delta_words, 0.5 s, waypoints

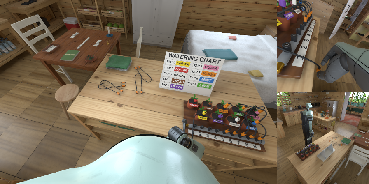R 328 760 154, 12 97 21, 85 1 -53, 11, tips 20 34 149, 21 77 150, 8 52 90, -14 48 79. Base. Camera 1575, 0 79 61, 100 0 0

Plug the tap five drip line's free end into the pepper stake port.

R right 3 down 15 away 3 tipaway 0 open 1t500500500i500500500m500500500r500500500 B500500500
